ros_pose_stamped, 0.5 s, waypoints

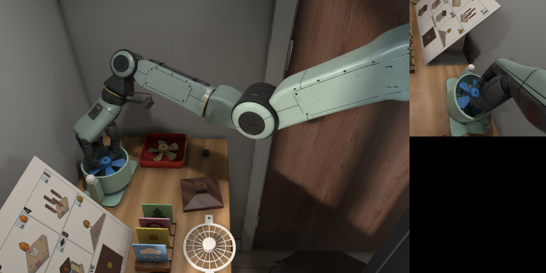R 765 -162 845, 2 3 -100, 74 67 3, 12, tips 19 33 149, 21 76 150, 8 53 81, -13 50 71. Base. Camera 468 411 1426, 3 -76 -65, -100 -4 0
pose: {position: {x: 0.7647, y: -0.1622, z: 0.8455}, orientation: {x: 0.404, y: 0.915, z: 0.016, w: 0.003}}
gripper: {position: 0.0120}
thumb: {thumb_x: 0.0195, thumb_y: 0.0332, thumb_z: 0.1490}
index: {index_x: 0.0209, index_y: 0.0759, index_z: 0.1503}
middle: {middle_x: 0.0082, middle_y: 0.0526, middle_z: 0.0805}
ring: {ring_x: -0.0133, ring_y: 0.0498, ring_z: 0.0710}
base: {forward: 0.0000, left: 0.0000, turn_left: 0.000}

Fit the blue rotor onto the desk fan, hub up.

pose: {position: {x: 0.7658, y: -0.1626, z: 0.8431}, orientation: {x: 0.435, y: 0.900, z: 0.018, w: 0.007}}
gripper: {position: 0.0000}
thumb: {thumb_x: 0.0203, thumb_y: 0.0385, thumb_z: 0.1478}
index: {index_x: 0.0217, index_y: 0.0700, index_z: 0.1490}
middle: {middle_x: 0.0081, middle_y: 0.0526, middle_z: 0.0804}
ring: {ring_x: -0.0133, ring_y: 0.0498, ring_z: 0.0709}
